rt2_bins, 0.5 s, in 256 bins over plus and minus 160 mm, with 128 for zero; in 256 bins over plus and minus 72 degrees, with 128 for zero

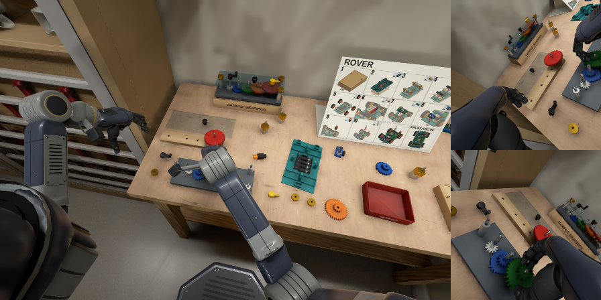R 434 138 68, 0 0 -100, 93 36 0, 30, tips 14 23 124, 23 68 124, 6 68 124, -10 43 56, -22 42 51. L 438 387 164, 0 0 -100, -90 43 0, 90, tips 15 6 124, 24 -99 125, 7 -99 125, -10 -40 66, -21 -39 59. Base. Head 12 55. Camera 102 17 685, 56 12 -82, 21 -98 0

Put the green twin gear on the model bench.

0 127 128 120 128 129 129 215 128 128 128 128 128 128 128 128 128 128 128 128 128 128 128 128 128 128 128 128 128 16 128 128 128 128 128 128 128 128 128 128 128 128 128 128 128 128 128 128 128 128
